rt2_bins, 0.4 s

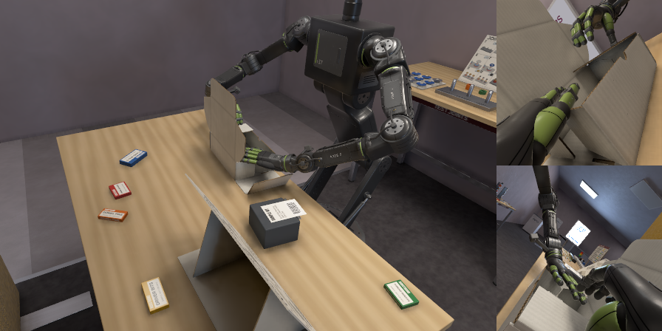R 436 -120 116, 5 63 -78, 4 77 63, 92, tips 15 -14 122, 21 91 125, 4 95 125, -13 96 122, -27 91 109. L 451 81 16, 24 -47 -85, -50 69 -53, 29, tips 55 -104 74, 27 -143 97, 4 -154 102, -18 -145 97, -34 -123 86. Base. Camera 1045 998 729, -44 -72 -53, -87 50 3

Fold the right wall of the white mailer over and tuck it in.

0 128 123 129 142 127 128 63 128 128 128 128 114 128 128 115 128 128 115 128 128 115 128 128 128 128 128 128 128 171 128 128 128 128 128 128 128 128 128 128 128 128 128 128 128 128 128 128
